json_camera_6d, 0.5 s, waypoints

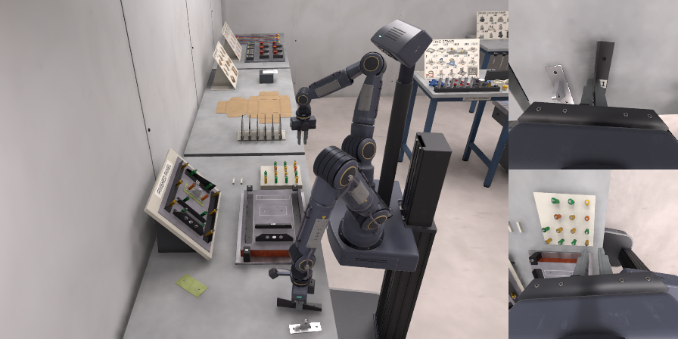R 224 -130 1853, 3 84 54, 99 -9 8, 17. L 149 449 1314, 2 84 54, 17 -53 83, 2. Base. Camera 1966, -3 -84 -54
{"right": {"position": [0.224, -0.130, 1.853], "rotation": [-0.116, -0.533, 0.838, 0.993, -0.086, 0.083], "gripper": 0.017}, "left": {"position": [0.149, 0.449, 1.314], "rotation": [-0.986, -0.070, 0.152, 0.166, -0.531, 0.831], "gripper": 0.002}, "base": [0.000, 0.000, 0.000]}

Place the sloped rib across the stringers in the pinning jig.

{"right": {"position": [0.224, -0.130, 1.853], "rotation": [-0.116, -0.533, 0.838, 0.993, -0.086, 0.083], "gripper": 0.017}, "left": {"position": [0.147, 0.386, 1.279], "rotation": [-0.983, -0.078, 0.168, 0.184, -0.531, 0.827], "gripper": 0.000}, "base": [0.000, 0.000, 0.000]}
